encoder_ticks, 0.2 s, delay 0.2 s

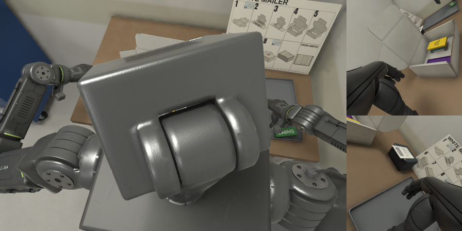R joints 56 86 -88 128 43 -33 38, 394 -290 912, 0 0 -100, 91 42 1, 66, tips 13 -1 104, 20 78 105, 5 78 105, -8 34 55, -18 33 50. L joints -25 55 26 113 91 -63 -44, 397 367 954, 12 -12 -98, -70 69 -17, 81, tips 13 7 104, 17 -86 105, 4 -87 105, -11 -86 103, -23 -86 87. Torso joints 783. Base. Camera 3 9 1652, 41 6 -91, 16 -99 1
2683,3031,1041,3506,2534,1669,2482,66,13,-1,104,20,78,105,5,78,105,-8,34,55,-18,33,50,1766,2673,2338,3338,3080,1334,1542,81,13,7,104,17,-86,105,4,-87,105,-11,-86,103,-23,-86,87,783,0,0,2048

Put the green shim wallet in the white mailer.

2633,3130,1037,3374,2672,1823,2352,66,13,-1,104,20,79,105,5,79,105,-8,34,55,-18,33,49,1766,2674,2338,3339,3079,1335,1542,80,12,7,104,17,-86,105,4,-87,105,-11,-86,102,-23,-86,87,783,0,0,2048
